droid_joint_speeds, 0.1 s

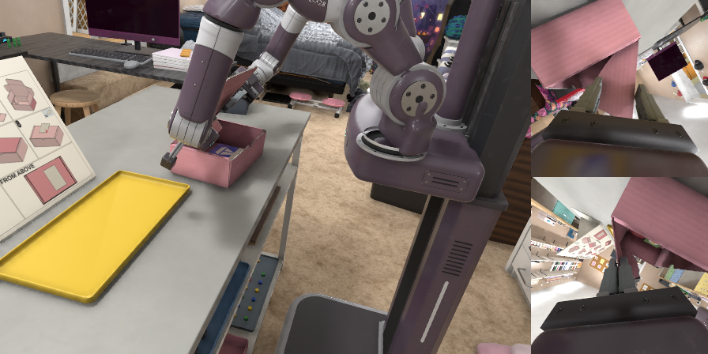R joints 13 25 56 73 -95 -66 -13, 498 -81 935, 31 86 -40, -79 0 -61, 7. L joints 21 42 21 100 -98 -69 -27, 481 129 940, 32 -87 -38, 76 -1 65, 60. Torso joints 695. Base. Camera 127 912 1283, 20 -86 -47, -96 -28 10

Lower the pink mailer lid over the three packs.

[0.00, 0.02, 0.02, -0.02, 0.05, -0.04, -0.06, 0.96, 0.00, 0.00, 0.00, 0.00, 0.00, 0.00, 0.00, 0.37, 0.000, 0.000, 0.000, 0.00]
